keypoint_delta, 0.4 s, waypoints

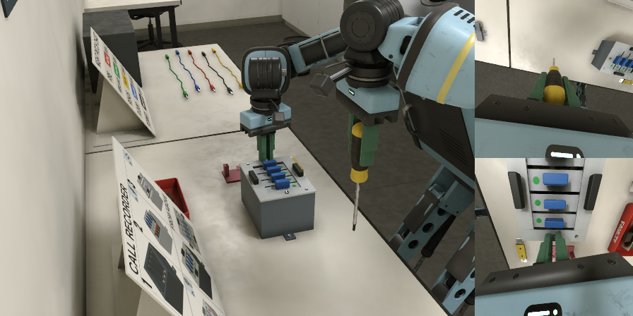R 47 584 1077, 0 100 0, -87 0 -49, 8. L 183 390 721, 0 100 0, -26 0 97, 29. Base. Camera 702, -2 48 88, 100 4 0

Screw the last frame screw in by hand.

R500500500506500503494500497 L500500500508500472493500528 B500500500
